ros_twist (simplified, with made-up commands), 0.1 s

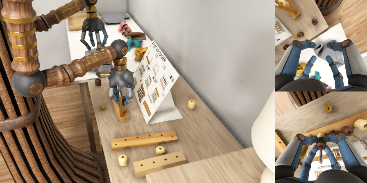R 372 -14 89, 0 0 -100, 91 42 0, 31, tips 0 -26 178, 25 -1 178, 0 25 178, -25 0 179. L 307 407 214, 0 0 -100, -98 -21 0, 59, tips 0 39 179, 39 0 179, 0 -39 179, -39 0 179. Base. Camera 176 -1028 836, 22 80 -56, 96 -27 -2

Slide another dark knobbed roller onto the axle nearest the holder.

right_twist: {linear: {x: 0.001, y: 0.001, z: -0.009}, angular: {x: 0.00, y: 0.00, z: 0.00}}
right_gripper: {position: 0.017}
right_thumb: {thumb_x: 0.000, thumb_y: -0.050, thumb_z: 0.026}
right_index: {index_x: 0.076, index_y: -0.006, index_z: 0.040}
right_middle: {middle_x: -0.008, middle_y: 0.075, middle_z: 0.040}
right_ring: {ring_x: -0.084, ring_y: 0.003, ring_z: 0.045}
left_twist: {linear: {x: 0.000, y: 0.000, z: 0.000}, angular: {x: 0.00, y: 0.00, z: 0.00}}
left_gripper: {position: 0.059}
left_thumb: {thumb_x: 0.000, thumb_y: 0.000, thumb_z: 0.000}
left_index: {index_x: 0.000, index_y: 0.000, index_z: 0.000}
left_middle: {middle_x: 0.000, middle_y: 0.000, middle_z: 0.000}
left_ring: {ring_x: 0.000, ring_y: 0.000, ring_z: 0.000}
cmd_vel: {linear: {x: 0.000, y: 0.000}, angular: {z: 0.00}}
